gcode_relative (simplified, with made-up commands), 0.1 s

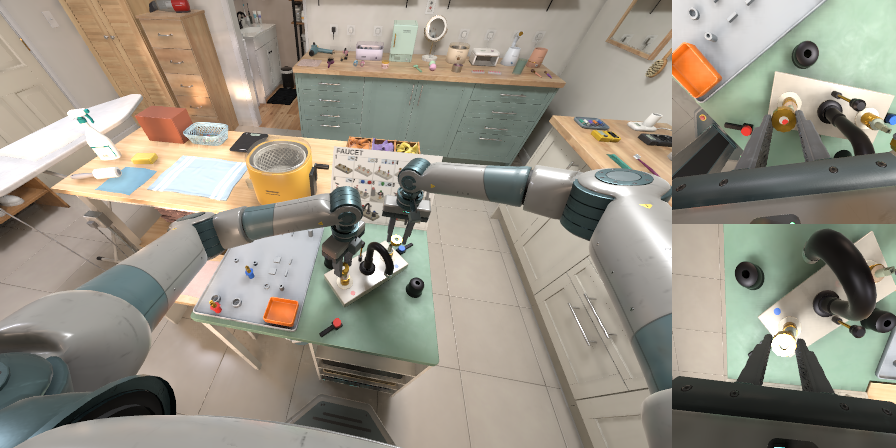R 662 -98 144, 0 0 -100, 3 100 0, 39. L 522 61 143, 1 0 -100, 88 -47 1, 37. Base. Head 10 48. Camera 135 14 777, 66 12 -75, 17 -98 0

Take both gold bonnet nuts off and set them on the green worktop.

T1 G91 G1 X1.1 Y-14.9 Z-6.3 A0.0 B0.1 C-4.4 S28.9
T2 G91 G1 X-14.7 Y9.7 Z-6.6 A-0.1 B-0.1 C-11.4 S27.5
